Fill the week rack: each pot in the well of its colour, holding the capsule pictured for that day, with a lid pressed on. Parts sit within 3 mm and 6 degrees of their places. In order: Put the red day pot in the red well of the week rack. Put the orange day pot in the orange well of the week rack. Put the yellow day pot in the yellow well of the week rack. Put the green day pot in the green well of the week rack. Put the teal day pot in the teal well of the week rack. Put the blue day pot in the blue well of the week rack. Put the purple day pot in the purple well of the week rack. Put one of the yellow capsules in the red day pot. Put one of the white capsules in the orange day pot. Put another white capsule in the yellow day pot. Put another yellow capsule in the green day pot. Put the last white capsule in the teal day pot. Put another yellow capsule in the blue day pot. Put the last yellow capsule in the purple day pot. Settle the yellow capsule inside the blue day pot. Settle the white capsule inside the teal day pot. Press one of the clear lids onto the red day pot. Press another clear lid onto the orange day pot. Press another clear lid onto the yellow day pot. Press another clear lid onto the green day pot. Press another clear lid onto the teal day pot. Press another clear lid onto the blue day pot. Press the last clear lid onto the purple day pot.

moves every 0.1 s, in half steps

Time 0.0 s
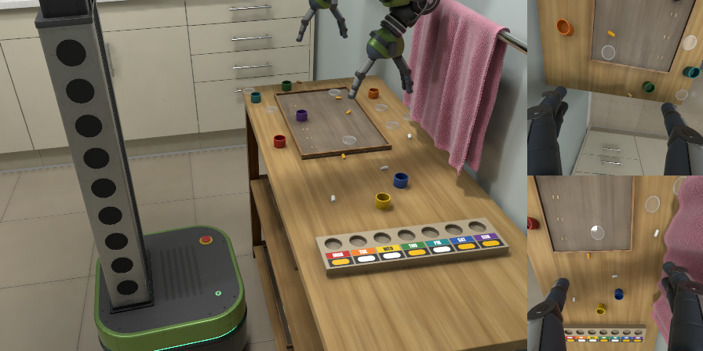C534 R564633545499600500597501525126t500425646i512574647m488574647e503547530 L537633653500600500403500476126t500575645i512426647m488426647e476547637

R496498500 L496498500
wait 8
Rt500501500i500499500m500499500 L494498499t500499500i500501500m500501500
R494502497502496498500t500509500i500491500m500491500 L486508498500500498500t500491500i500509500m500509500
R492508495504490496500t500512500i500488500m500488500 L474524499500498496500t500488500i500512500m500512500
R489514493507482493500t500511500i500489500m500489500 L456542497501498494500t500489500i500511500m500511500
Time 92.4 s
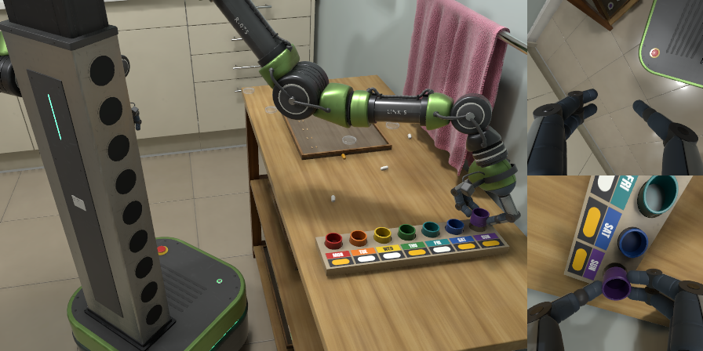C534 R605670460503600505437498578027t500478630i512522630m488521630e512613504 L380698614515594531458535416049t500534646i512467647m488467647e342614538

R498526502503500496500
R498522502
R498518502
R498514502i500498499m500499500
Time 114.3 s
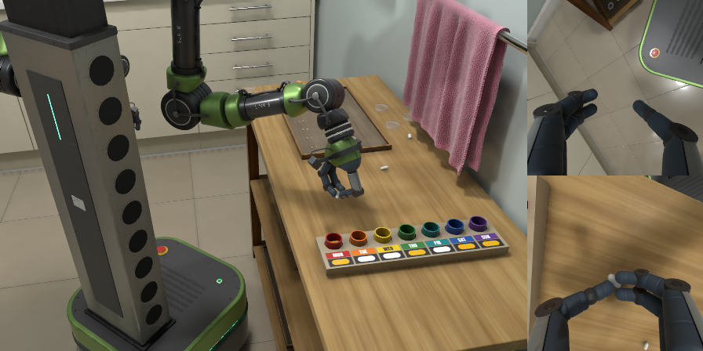C534 R534671485500600500443500582001t500490629i512509631m488507630e447633530 L379698614515594531458535416049t500534646i512467647m488467647e342614538

R513488433498554502500
R513488431498554502500
R511488431500552502500
R514488429500552500500
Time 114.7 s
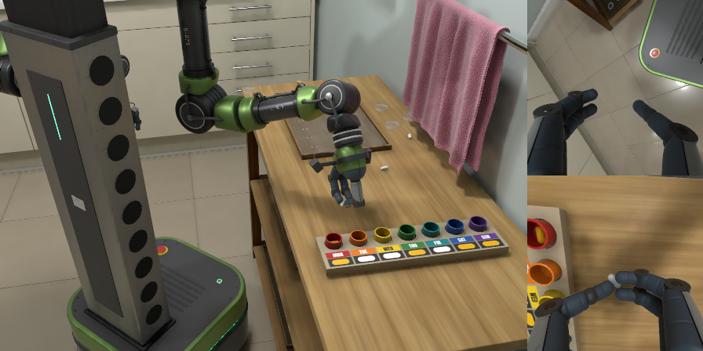C534 R537669473500600500472500596001t500490629i512509631m488507630e456634526 L380698614515594531458535416049t500534646i512467647m488467647e342614538

R514488427500554500500
R514488427498554500500
R514486425498554500500
R514486427498552500500
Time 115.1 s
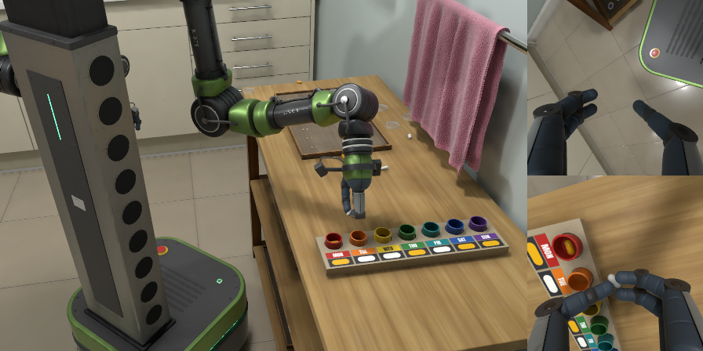C534 R539667462500600500500500600001t500490629i512509631m488507630e466633521 L380698614515594531458535416049t500534646i512467647m488467647e342614538

R513486431500548500500
R512488441500544502500
R508490453500534500500
R506492464498526500500
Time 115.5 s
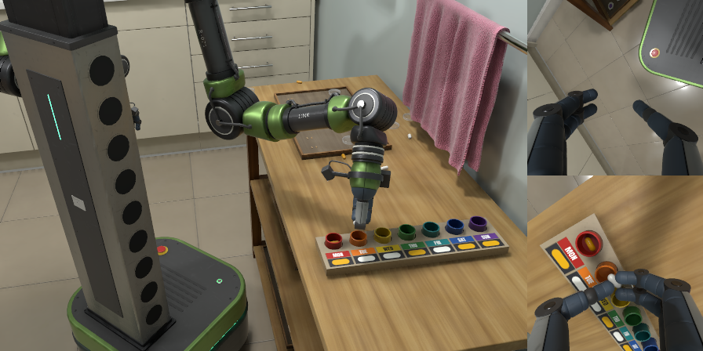C534 R541666453500600500524500597001t500490629i512509631m488507630e475631515 L380698613515594531458535416049t500534646i512467647m488467647e342614538

hold
R502498490
hold
hold
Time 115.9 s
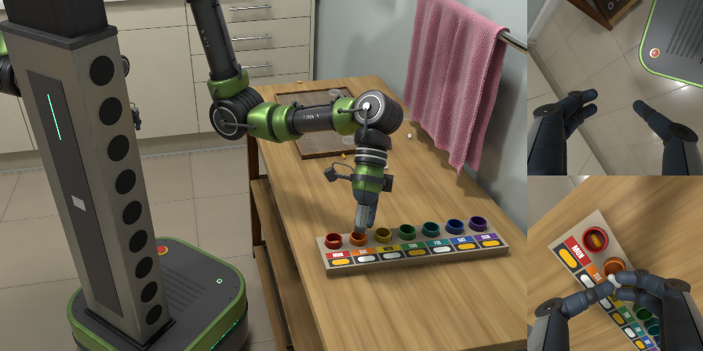C534 R541665450500600499530501595001t500490629i512509631m488507630e477631513 L380698613515594531458535416049t500534646i512467647m488467647e342614538

hold
R496508501
R494518501
R494524501
R496522501
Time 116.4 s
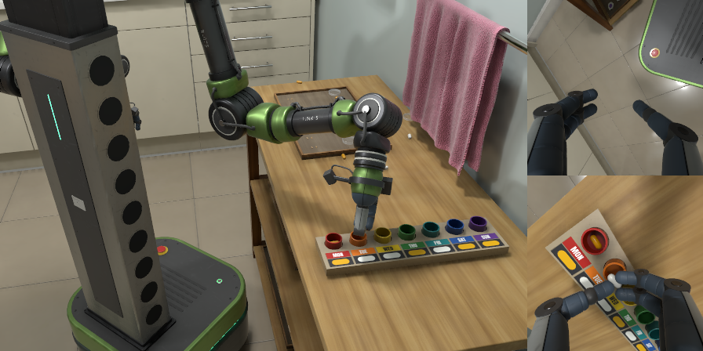C534 R541668450500600499530501595001t500490629i512509631m488507630e476631513 L380698613515594531458535416049t500534646i512467647m488467647e342614538

R498514502
R498508502
R500504502
hold
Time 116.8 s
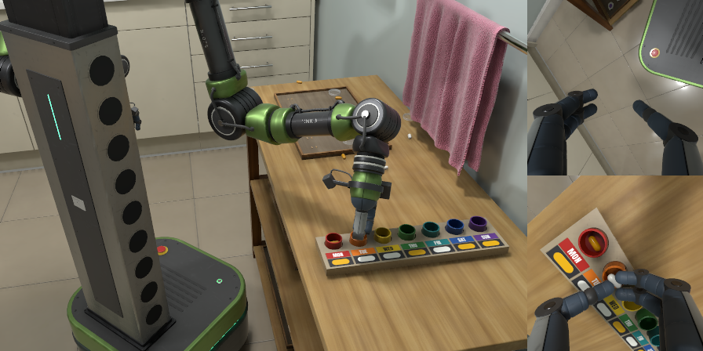C534 R541669450500600499530501595001t500490629i512509631m488507630e476631514 L380698613515594531458535416049t500534646i512467647m488467647e342614538

Rt500501500i500499500
Rt500499500i500501500m500501500
Rt500498500i500502500m500503500
R498498500t500497500i500502500
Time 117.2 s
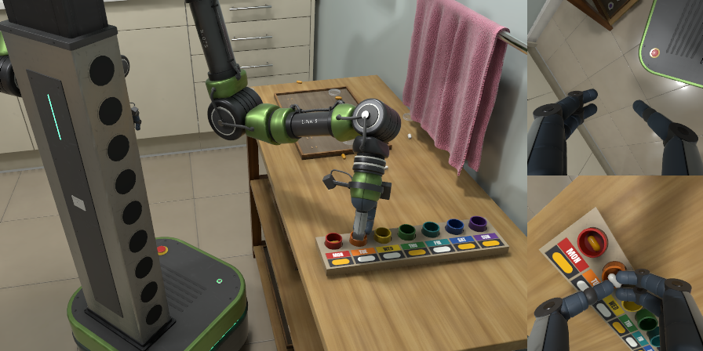C534 R541670450500600499530501595003t500489629i512510631m488508630e476631514 L380698613515594531458535416049t500534646i512467647m488467647e342614538

Ri500502500
Rt500499500m500502500
R498496500m500502500
R500492502t500496501i500504500m500506501
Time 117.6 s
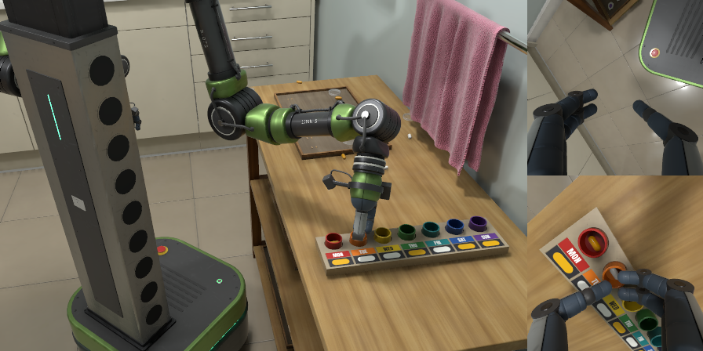C534 R541670450500600499530501595006t500487629i512512631m488510630e476631514 L380698613515594531458535416049t500534646i512467647m488467647e342614538

R500484502t500494501i500506500m500507501
R500480502
R498482502
Rm500502500
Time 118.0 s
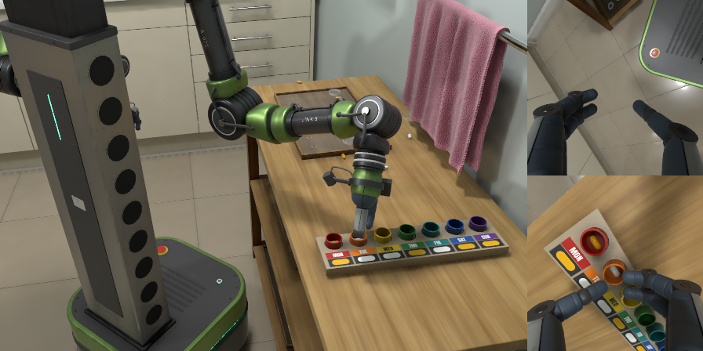C534 R541668450500600499530501595018t500482630i512517631m488517631e476631513 L380698613515594531458535416049t500534646i512467647m488467647e342614538

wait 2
R500498500
hold
R500498502
R502498512500496500500
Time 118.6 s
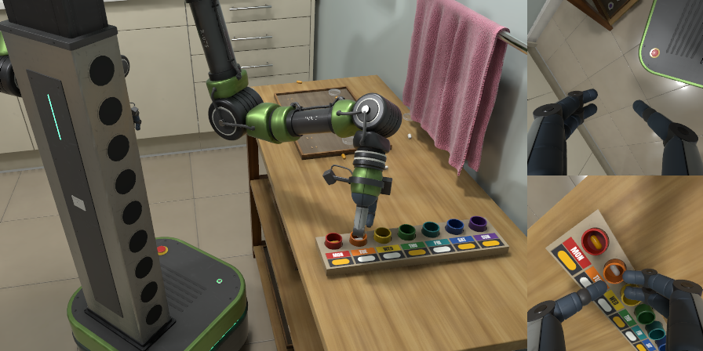C534 R541667450500600499530501595019t500481630i512518631m488518631e476631513 L380698613515594531458535416049t500534646i512467647m488467647e342614538

R508498528500490500500
R514498549500480500500
R521498568500470500500
R530498590500460500500
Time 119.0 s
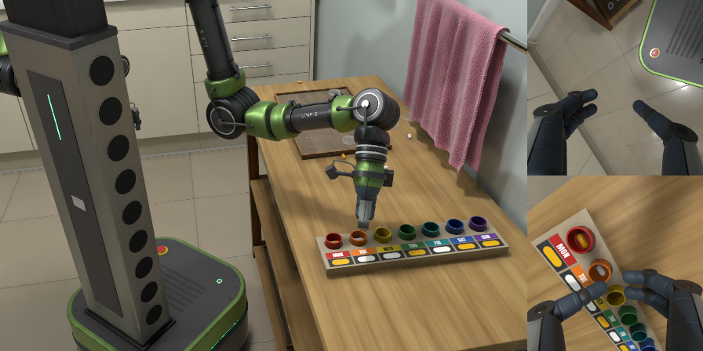C534 R543667455500600499522501597019t500481630i512518631m488518631e475632516 L380698613515594531458535416049t500534646i512467647m488467647e342614538

R535496607502452500500
R540496616502448500500
R539498620502446500500
R539498620500446500500
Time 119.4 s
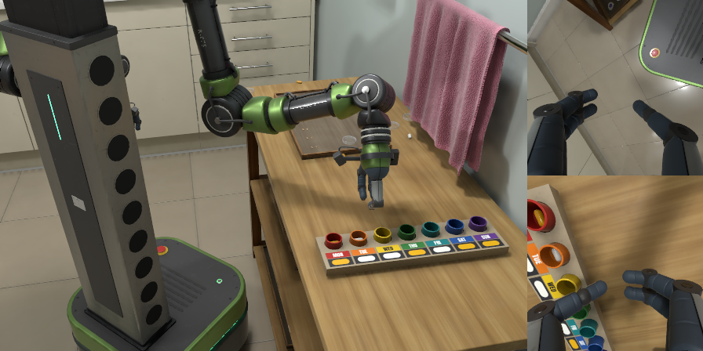C534 R549667474499600499493501600019t500481630i512518631m488518631e471633520 L380698614515594531458535416049t500534646i512467647m488467647e341614538

R539498620500444498500
R541498620500444498500
R539500620502444498500
R541504618502444500500
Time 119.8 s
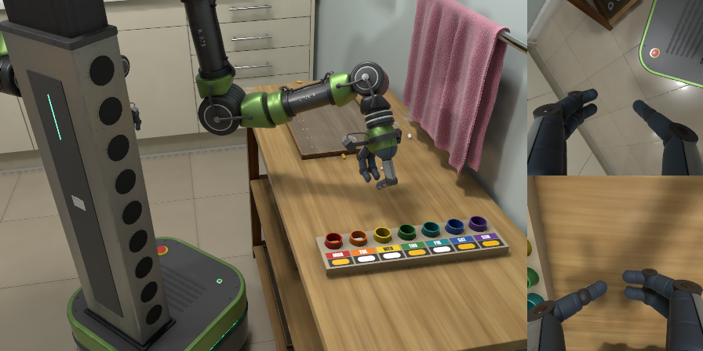C534 R555666490500600499468501595019t500481630i512518631m488518631e468633524 L380698614515594531458535416049t500534646i512467647m488467647e341614538

R539508618502444500500
R539512618502444500500
R540516616502446498500
R537520609502450498500
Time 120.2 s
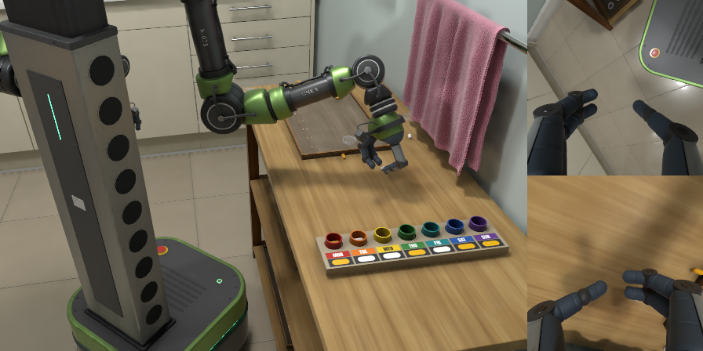C534 R562669510500600499439500579019t500481630i512518631m488518631e468633525 L380698614515594531458535416049t500534646i512467647m488467647e342614538

R533522597502456498500
R526520577502464500500
R519516558500474500500
R510510536500484498500
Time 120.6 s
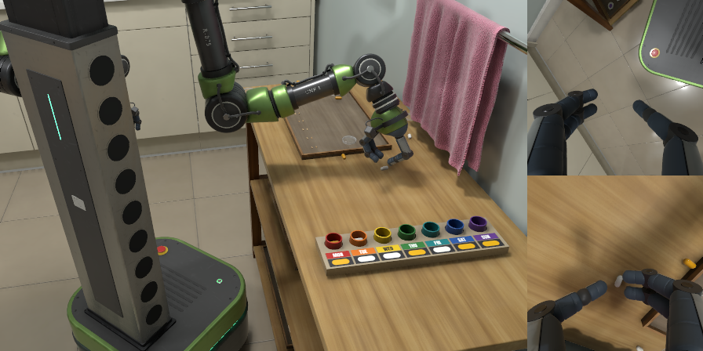C534 R566672522500600499425500567019t500481630i512518631m488518631e469633527 L380698614515594531458534416049t500534646i512467647m488467647e342614538

R505504519
hold
hold
hold
R498514500500494500500
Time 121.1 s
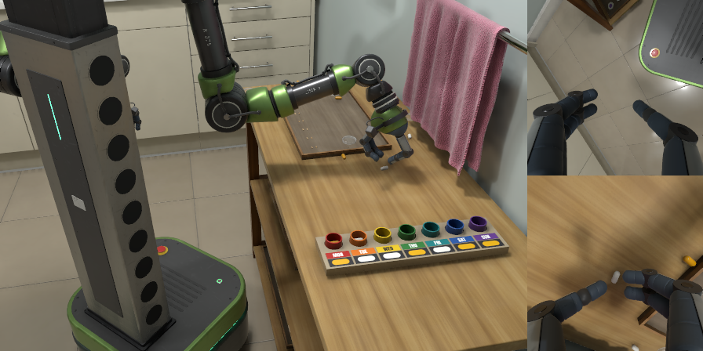C534 R567672523500600500424501565019t500481630i512518631m488518631e469633527 L380698614515594531458534416049t500534646i512467647m488467647e342614538

R500528500500490500500
R498538500500490500500
R500536500
R498530500
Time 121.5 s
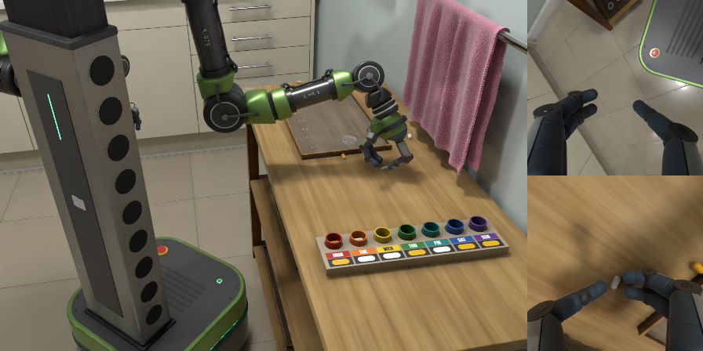C534 R567676523500600500421500562019t500481630i512518631m488518631e468633527 L380698614515594531458534416049t500534646i512467647m488467647e342614538

R498520502
R498512502
hold
Rt500499500
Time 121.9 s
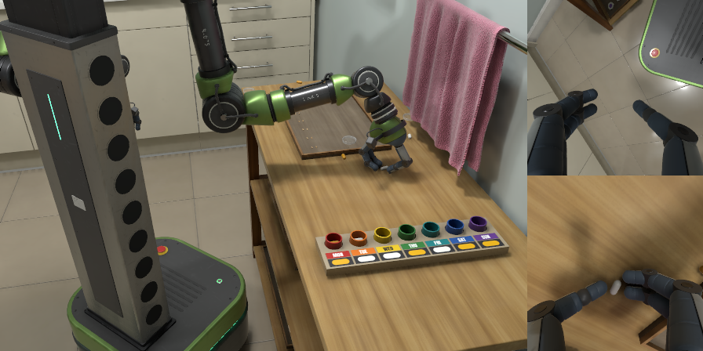C534 R567679523501600500421501561019t500481630i512518631m488518631e467633527 L380698614515594531458535416049t500534646i512467647m488467647e342614538

Rt500504500i500495500m500495500
Rt500505500
Rt500505500i500494500m500495500
Rt500505500i500494499m500494499
Rt500505500i500494499
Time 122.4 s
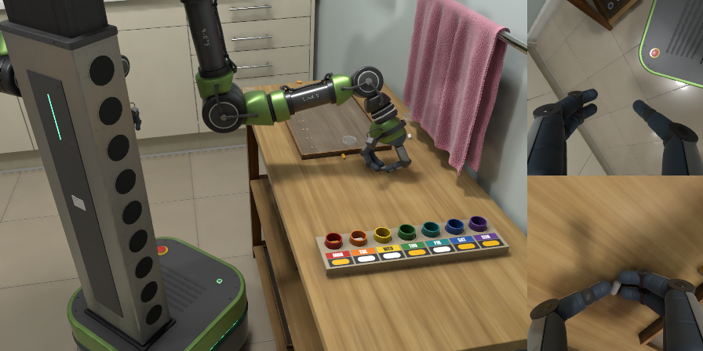C534 R567679523501600500421501561008t500487629i512511631m488512631e467633527 L380698614515594531458534416049t500534646i512467647m488467647e342614538

Ri500495500m500495500
Rt500504500i500495500m500495500
Rt500500501i500500499m500500499
Rt500501499i500500499m500499499
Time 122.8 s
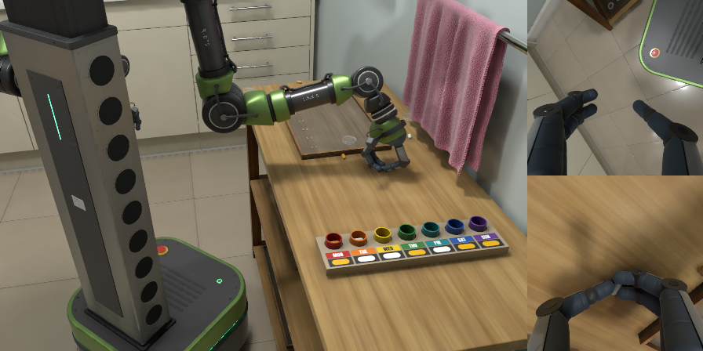C534 R567679523501600500421501561000t500490629i512506630m488509631e467633527 L380698614515594531458535416049t500534646i512467647m488467647e342614538

R500500500
R500496500t500502499i500499500m500497499
R500490498
R498484498
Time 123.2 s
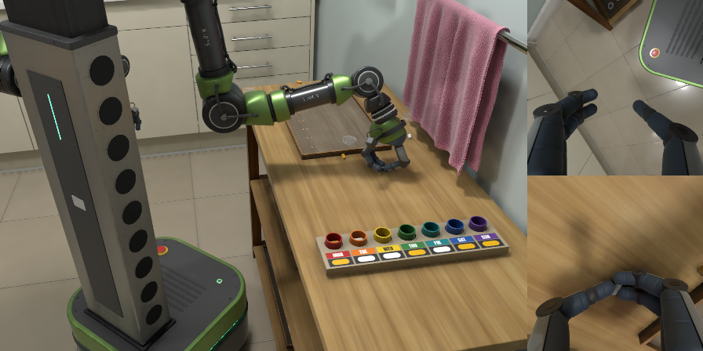C534 R567679523500600500421500561000t500491629i512506630m488509631e468633527 L380698614515594531458534416049t500534646i512467647m488467647e342614538

R498476498
R497468495
R495460481
R492454464500502500500
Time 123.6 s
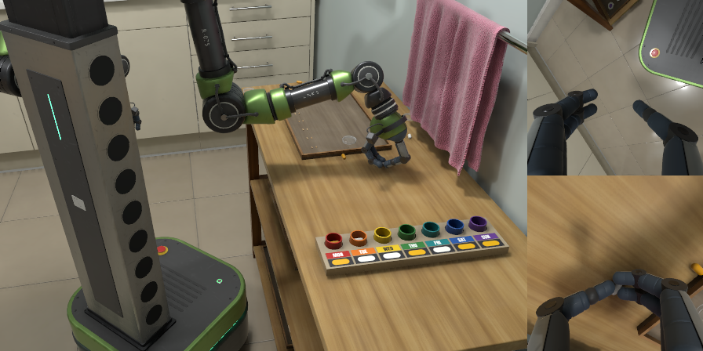C534 R567675523501600500421501561000t500491629i512506630m488509631e468633526 L380698614515594531458534416049t500534646i512467647m488467647e342614538

R486452435500506500500
R480456410500510500500
R472464384500514502500
R469474365500518502500
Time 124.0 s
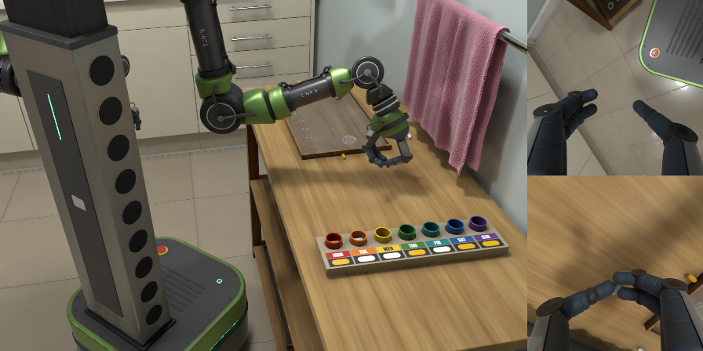C534 R564669511500600500423500564000t500491629i512506630m488509631e467633525 L380698614515594531458534416049t500534646i512467647m488467647e342614538

R467482355500520500500
R464488348500522500500
R464492346498520500500
R464492346498520500500
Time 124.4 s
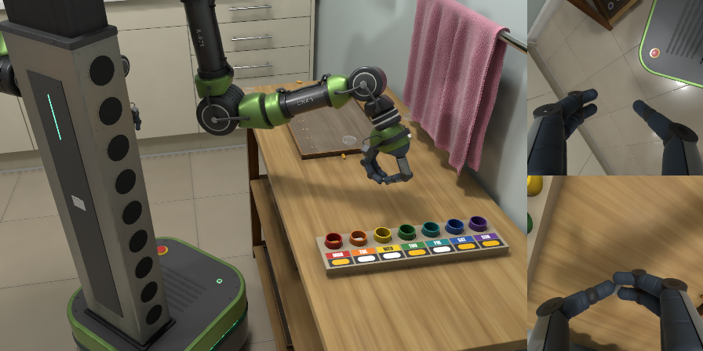C534 R559666489500600501431500572000t500491629i512506630m488509631e467633523 L380698614515594531458535416049t500534646i512467647m488467647e342614538

R464494346498520500500
R466494350498518500500
R468494361498516500500
R473496378498514500500
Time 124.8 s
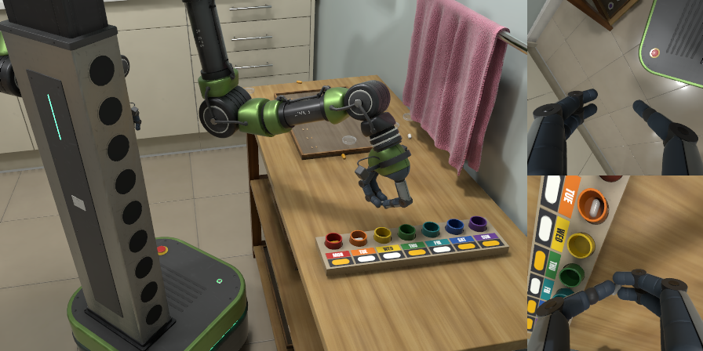C534 R555666466500600501438500578000t500491629i512506630m488509631e470633519 L380698614515594531458535416049t500534646i512467647m488467647e342614538

R477496403
R483496428498508500500
R489496456
hold
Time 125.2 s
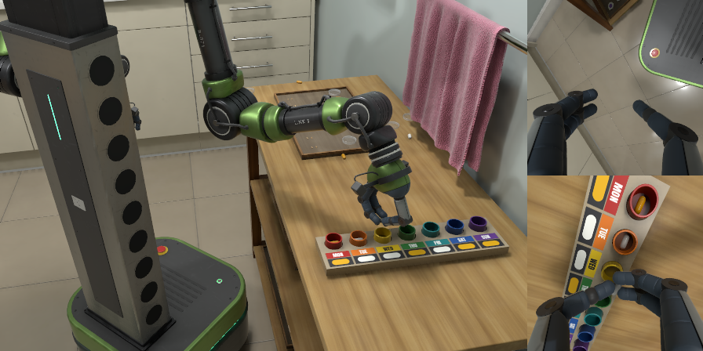C534 R552665452500600500442500581000t500491629i512506630m488509631e473632515 L380698613515594531458535416049t500534646i512467647m488467647e342614538

hold
hold
hold
R498510502t500501500m500497498
R498520502
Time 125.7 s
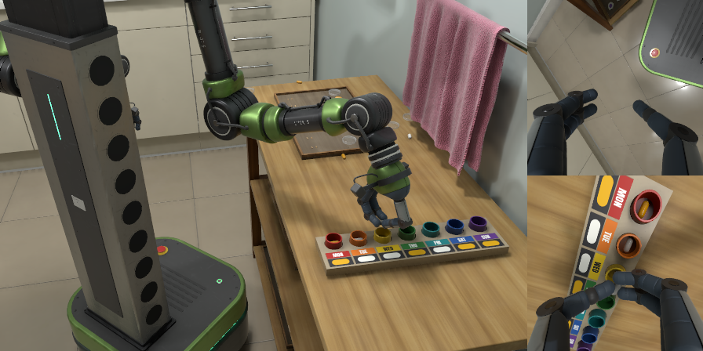C534 R552665451500600500442501582000t500491629i512506630m488509631e473632514 L380698613515594531458535416049t500534646i512467647m488467647e342614538

R498526502
R500522502
R500516502
R500510502
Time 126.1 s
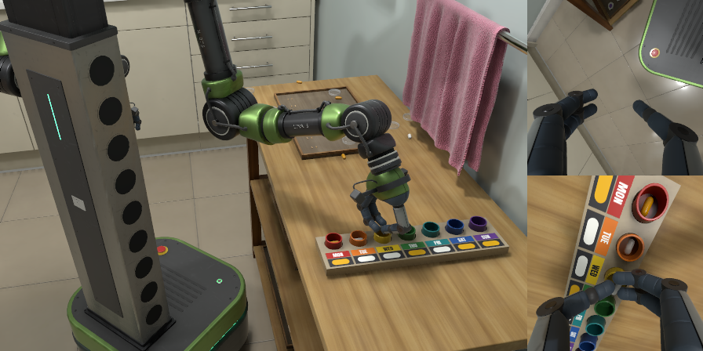C534 R552669451500600500442501582000t500491629i512506630m488509631e473632515 L380698613515594531458535416049t500534646i512467647m488467647e342614538

hold
Rt500501500
Rm500499499
Rt500499500i500501500m500501500
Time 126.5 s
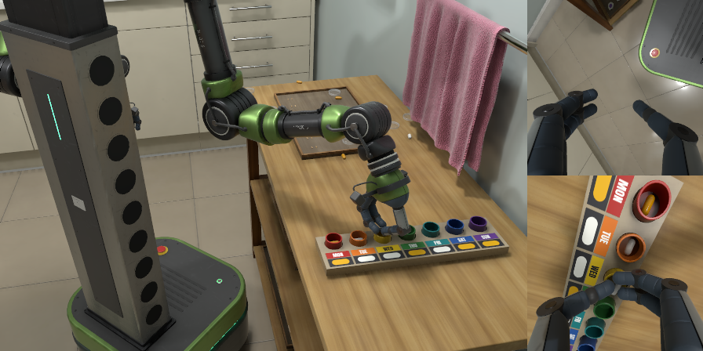C534 R552670452500600500442501582000t500491630i512506630m488509631e473632515 L380698613515594531458535416049t500534646i512467647m488467647e342614538

Rt500498500i500503500m500502500
Rt500496500i500504500m500503500
hold
Rt500498500i500503501m500501500
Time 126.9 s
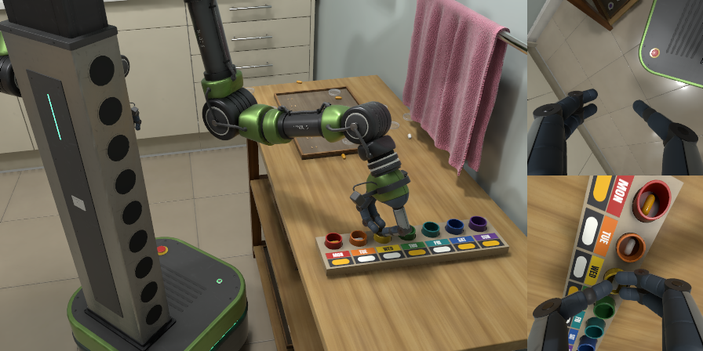C534 R552670452500600500442501582006t500487630i512509630m488512631e473632515 L380698613515594531458535416049t500534646i512467647m488467647e342614538

hold
Ri500502501
R498496500
R498492502t500496500i500505500m500503500
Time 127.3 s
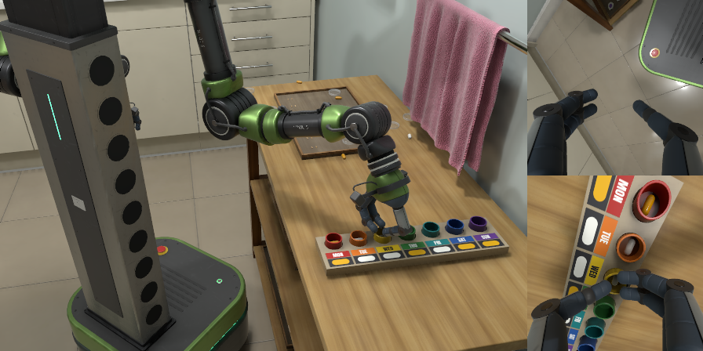C534 R552670451500600500442501582008t500487630i512511631m488512631e473632515 L380698613515594531458535416049t500534646i512467647m488467647e342614538

R498486502t500494500i500507500m500506500
R498480502
hold
hold
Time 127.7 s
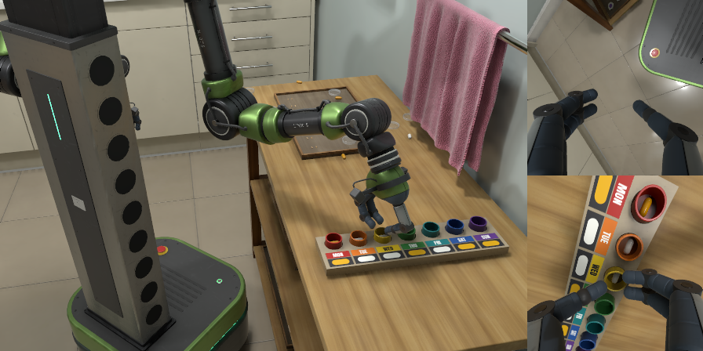C534 R551668452501600500442501582019t500481630i512517631m488517631e473632515 L380698613515594531458535416049t500534646i512467647m488467647e342614538

hold
hold
hold
R498498514500498500500
R495498532500496500500
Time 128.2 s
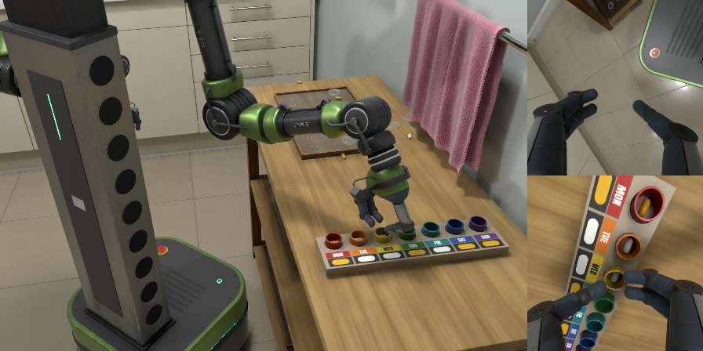C534 R551667452500600500442501582020t500481630i512518631m488518631e473632515 L380698613515594531458535416049t500534646i512467647m488467647e342614538

R490498559500492500500
R484498585500488500500
R482498613500482500500
R478498636500478500500
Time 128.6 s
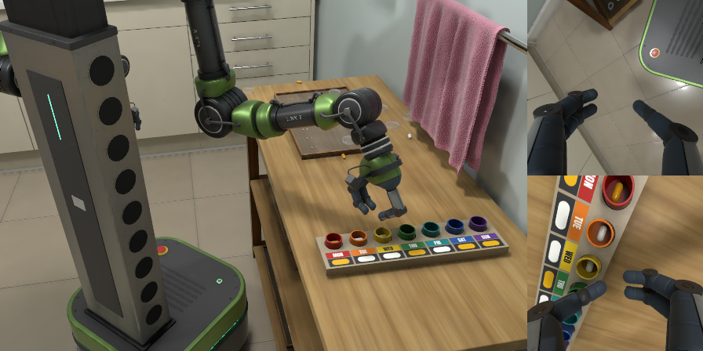C534 R550667462501600499438501578020t500481630i512518631m488518631e467633520 L380698613515594531458535416049t500534646i512467647m488467647e341614538

R478498648502474500500
R477498654502470500500
R477498654502468500500
R474498656502464500500
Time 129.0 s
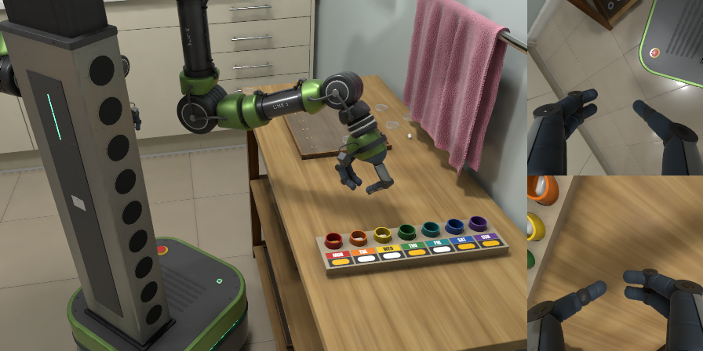C534 R547667485500600499427501569020t500481630i512518631m488518631e456634526 L380698614515594531458535416049t500534646i512467647m488467647e341614538

R474498656502462500500
R474498656502460500500
R474498656502458500500
R476498656502456500500
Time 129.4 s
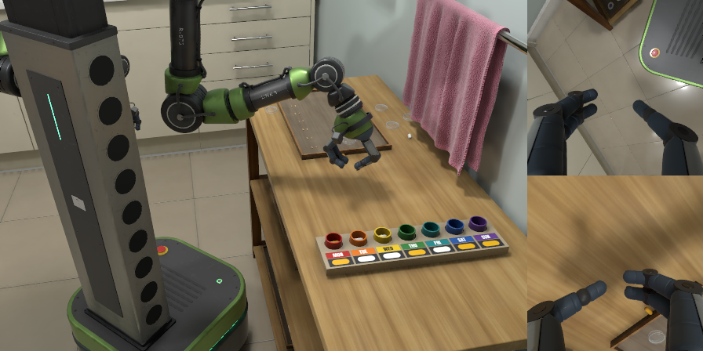C534 R543667512500600499413501550020t500481630i512518631m488518631e445633527 L379698614515594531458535416049t500534646i512467647m488467647e341614538

R476500656502454500500
R476500656502452500500
R476500656502452500500
R476498656502450500500
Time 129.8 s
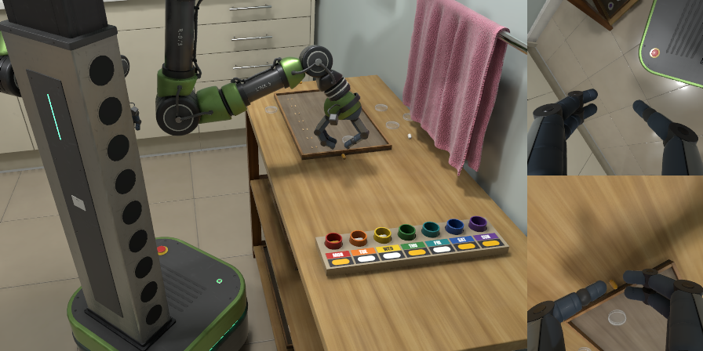C534 R540667532500600499405501530020t500481630i512518631m488518631e441632522 L379698614515594531458535416049t500534646i512467647m488467647e341614538

R474500658502452500500
R474500660504452501500
R476502660504454501500
R476500660504454501500
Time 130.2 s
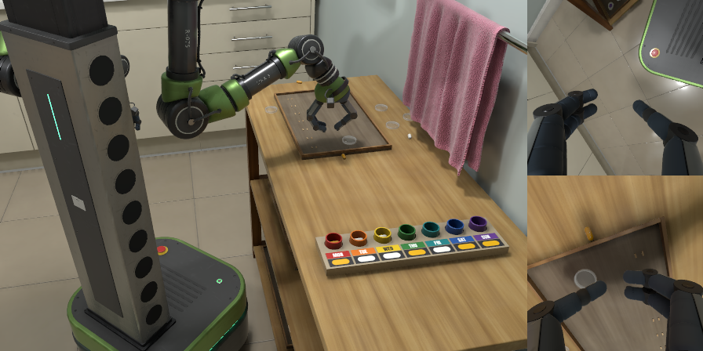C534 R536667559501600499400501503020t500481630i512518631m488518631e444632518 L379698614515594531458535416049t500534646i512467647m488467647e341614538

R478500659502456500500
R476500658502458500500
R476500658502462500500
R476500658502464502500
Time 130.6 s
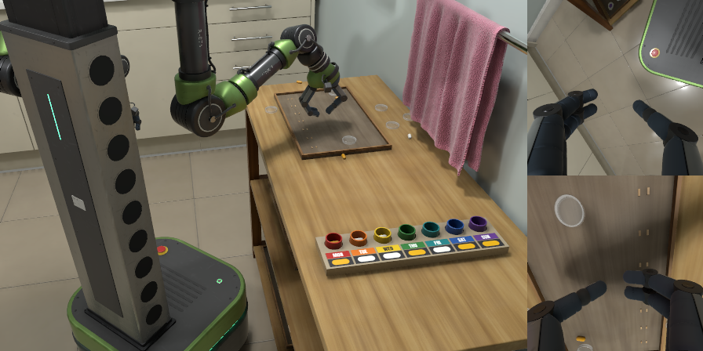C534 R532667582501600499402501481020t500481630i512518631m488518631e453633521 L380698614515594531458534416049t500534646i512467647m488467647e341614538

R476500658502466502500
R476498658502468502500
R476498658502472500500
R478500659502474500500
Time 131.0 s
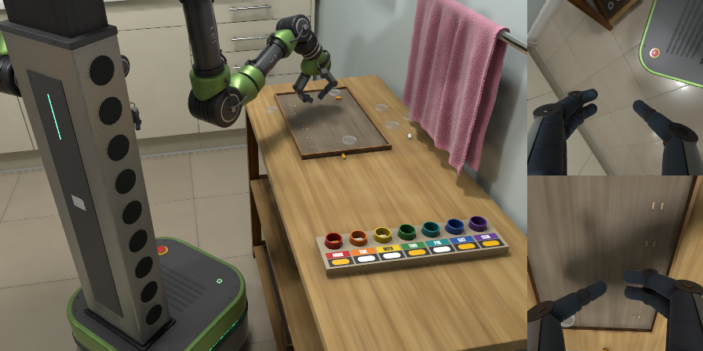C534 R529667606500600499406500466020t500481630i512518631m488518631e462633532 L380698614515594531458534416049t500534646i512467647m488467647e341614538

R478500659502476500500
R476502658502478500500
R476502656502480500500
R474504656502482500500
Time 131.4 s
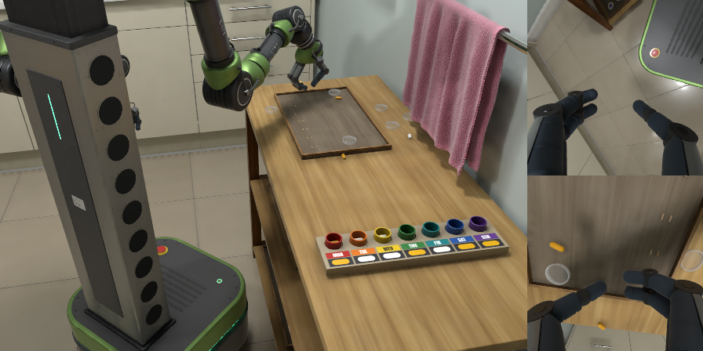C534 R525668630500600499411500455020t500481630i512518631m488518631e469631546 L380698614515594531458534416049t500534646i512467647m488467647e341614538

R474506656502484500500
R475510654502486500500
R477514640502488500500
R480518622502490500500
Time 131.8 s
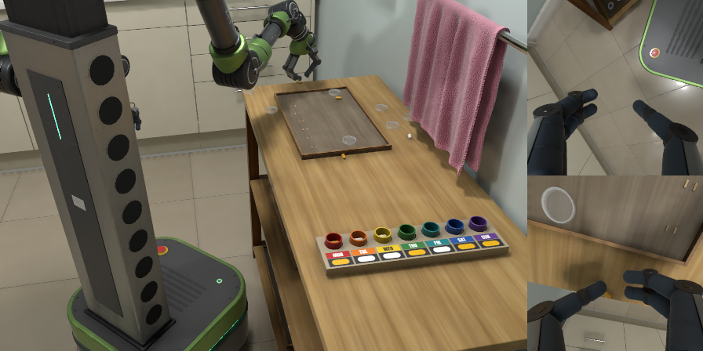C534 R522670653500600499414499448020t500481630i512518631m488518631e474624564 L380698614515594531458534416049t500534646i512467647m488467647e341614538

R484516595502492498500
R489514567
R492508539
R495504519502498500500
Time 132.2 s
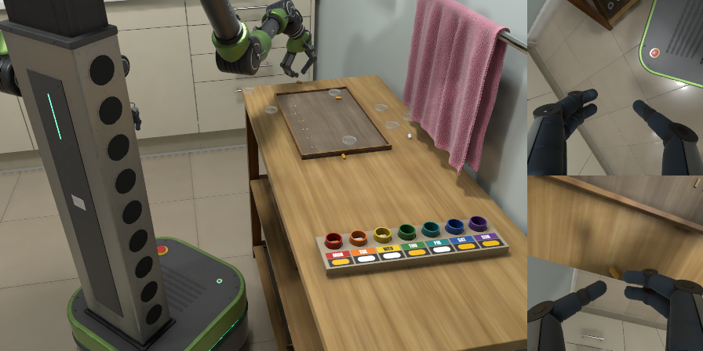C534 R520672664500600499416500446020t500481630i512518631m488518631e475619573 L379698614515594531458534416049t500534646i512467647m488467647e341614538

hold
hold
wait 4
R501498496
hold
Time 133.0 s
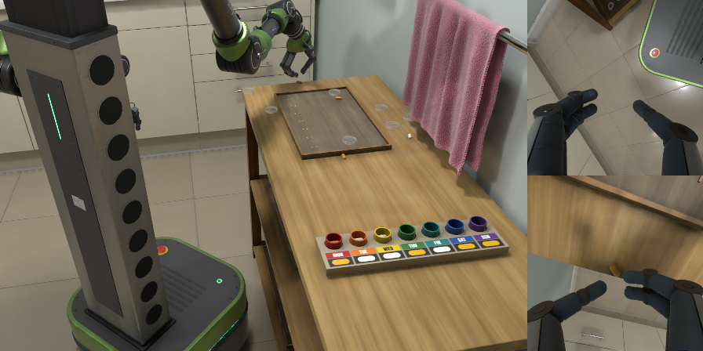C534 R520672665500600500416500446020t500481630i512518631m488518631e476618574 L379698614515594531458534416049t500534646i512467647m488467647e342614538

hold
hold
hold
R498514498500504500500
R496528497500506500500
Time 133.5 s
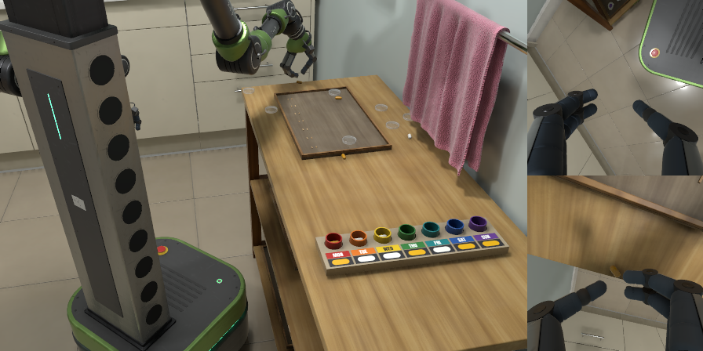C534 R520673664500600500416500446020t500481630i512518631m488518631e476618574 L379698614515594531458534416049t500534646i512467647m488467647e342614538

R496538497
R496536497
R498530498
R498520498
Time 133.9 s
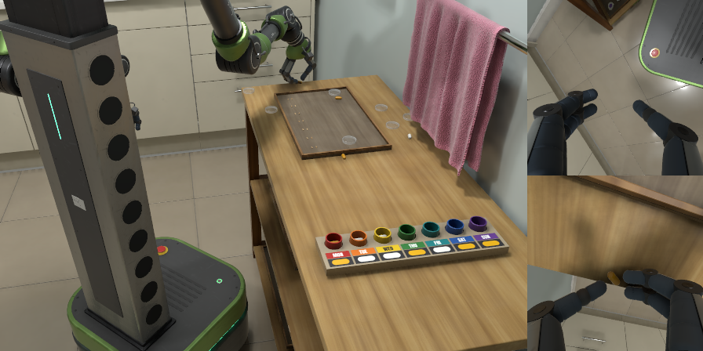C534 R520678664500600500415500448020t500481630i512518631m488518631e475618574 L380698614515594531458534416049t500534646i512467647m488467647e342614538

R500512498
hold
hold
Rt500504500i500496500m500495500
Ri500495500
